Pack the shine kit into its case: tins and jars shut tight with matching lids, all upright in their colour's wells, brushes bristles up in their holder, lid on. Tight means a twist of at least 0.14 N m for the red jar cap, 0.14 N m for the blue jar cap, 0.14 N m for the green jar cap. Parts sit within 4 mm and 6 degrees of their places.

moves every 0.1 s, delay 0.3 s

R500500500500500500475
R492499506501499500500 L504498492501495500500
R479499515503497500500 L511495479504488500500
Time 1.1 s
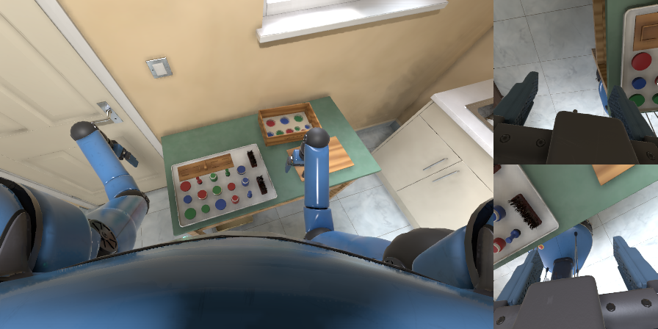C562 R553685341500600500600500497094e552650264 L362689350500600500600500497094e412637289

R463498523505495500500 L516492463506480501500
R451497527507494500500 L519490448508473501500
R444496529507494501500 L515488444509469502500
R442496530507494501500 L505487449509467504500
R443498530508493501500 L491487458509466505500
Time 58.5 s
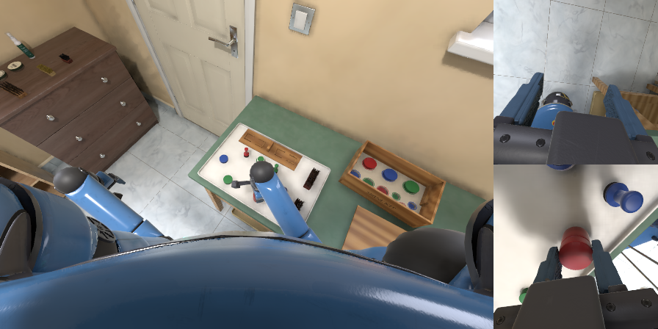C562 R509694316500600500512500401042e551652249 L368679318484596522556490582074e435651258

R500491502500528501500 L563505535506498477500
R498480505500501503500 L567504531504498475500
R496478510502477505500 L568501525502498474500
R494482516504462507500 L569500519499498474500
R492485519506454508500 L571499514496499473500
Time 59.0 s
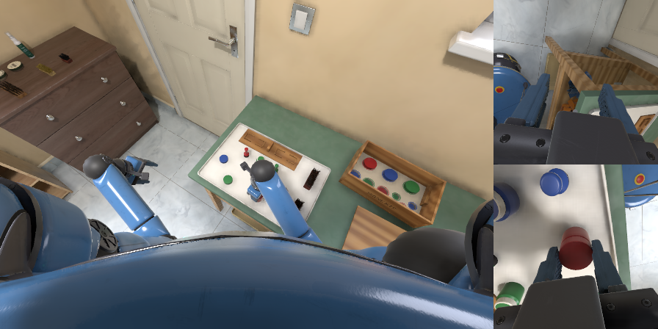C563 R509691316499600500439500421042e551652249 L401682338521591535541459581066e437651259

R491487522509451508500 L571497510494499473500
R491488522511451508500 L569494505492499473500
R490487521513451508500 L566493500490500473500
R490487521515451507500 L564492495488500473500
R490487521517452506500 L562492491485500474500
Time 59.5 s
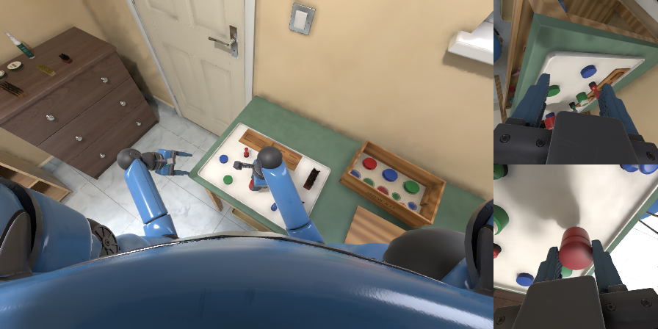C562 R505683326483598505513507401042e548651254 L439681347561573531515451586066e440651259

R490488521518453506500 L561493488483501475500
R491489520519454505500 L558494487483502477500
R494491515519458503500 L553499490487501483500
R496494509518462500500 L547504496492500489500
R498497504518463498500 L541506499496500494500
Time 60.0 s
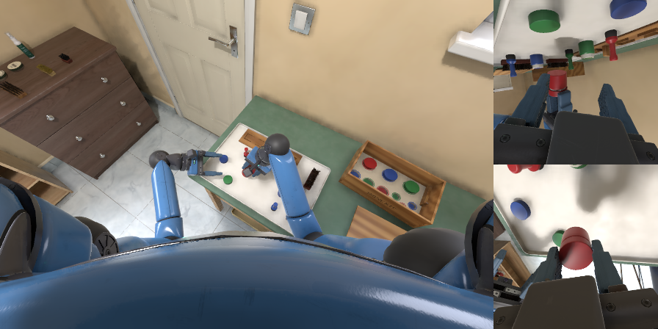C562 R500676338464593510582537456042e546650261 L474677343589542514497474596066e442651258

R500499501517465497500 L534506501
R501500500512474497500 L524505502500499499500
R500499500507484498500 L516504502500499499460
R500499500504492499500 L508503501500500500460
L502501500500500500460
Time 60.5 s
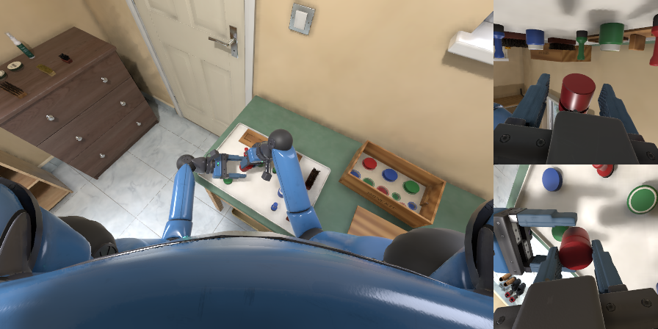C562 R498674341458590511587537532042e546650264 L497680342595531509495485599066e443651257

R500500499
L499500500500500500460
L500500499500501500460
L500500499
L500500499500500500500
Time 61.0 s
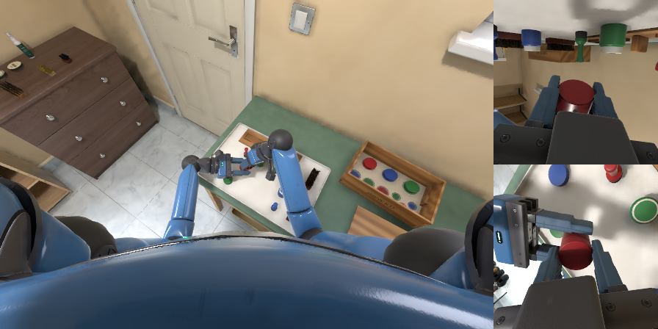C562 R498674341458590511584534543042e546650264 L500681342595530510494486599041e444651257

hold
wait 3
R500500501490522502500
R500500501480544505500
R500500501477552506500
R500499501476553506500
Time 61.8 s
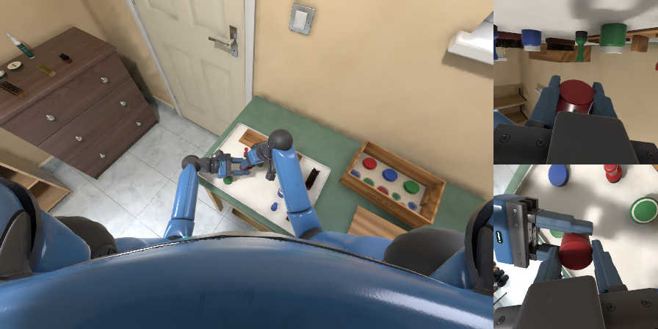C562 R498674341458590511584534543042e546650264 L500681342595530510495486599041e444651258

R500499501476552506500
R500500501476552506500
R500500501478549506500
R500500501480544505500
R500500501484536504500
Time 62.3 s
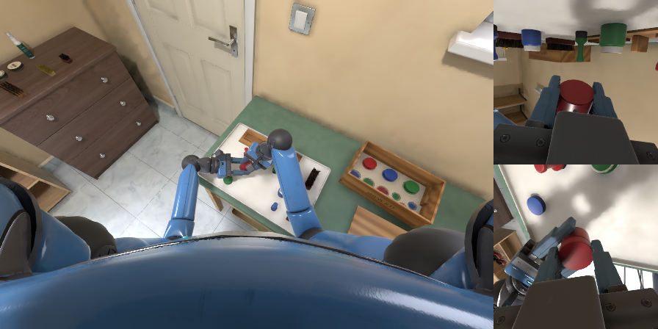C562 R498674341458590511574541446042e546650264 L500681342595530510494486599041e444651258

R499500501487529504500
R500500501489525503500
R500500501490524503500
R500499501489525503500
R500499501489525503500
